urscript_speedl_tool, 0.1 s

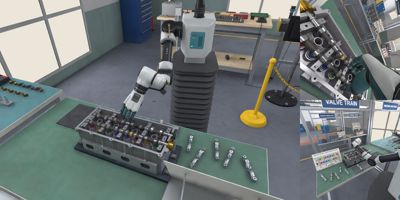R -108 652 808, -30 92 24, -36 12 -92, 45, tips 15 17 125, 20 77 126, 4 77 125, -12 77 121, -27 79 109. Base. Camera 853, -1 57 82, 100 3 0

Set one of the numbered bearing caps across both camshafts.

speedl(in_tool([0.000, 0.000, 0.000, 0.00, 0.00, 0.00]), a=5)
rq_move(125)
set_thumb([0.002, -0.041, 0.005])
set_index([0.010, 0.042, 0.014])
set_middle([0.004, 0.020, 0.008])
set_ring([0.000, -0.029, -0.010])
set_little([0.000, -0.011, 0.000])
set_base([0.000, 0.000, 0.00])
